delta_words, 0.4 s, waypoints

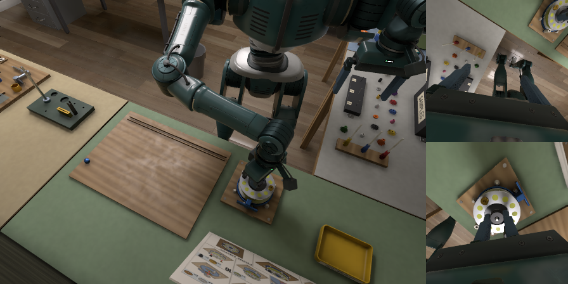R 144 608 302, 0 100 0, -75 0 -66, 26. L 390 405 456, 0 100 0, -98 0 19, 110. Base. Camera 681, 2 81 58, 100 -2 0

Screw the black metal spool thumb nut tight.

R down 1 away 1 cw 51 close 11 L right 0 B500500500
